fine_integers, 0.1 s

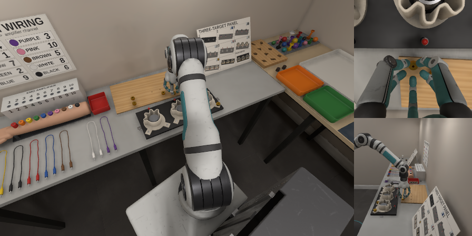R 640 -314 49, -1 0 -100, 91 42 -1, 33, tips 0 -24 147, 24 -8 147, 14 20 147, -15 20 146, -23 -7 147. Base. Head -37 54. Camera 2 141 816, 47 -36 -81, -60 -80 0
64009,-31376,4924,-16951,-26396,59,3310,0,-2448,14656,2364,-771,14659,1449,1955,14661,-1463,2006,14621,-2349,-714,14651,0,0,0,-6434,9348

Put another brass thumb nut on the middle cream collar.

63954,-31306,3200,-16963,-26406,56,3318,0,-2451,14652,2372,-785,14656,1463,1959,14658,-1478,2009,14617,-2363,-709,14648,3,-6,0,-6405,9331
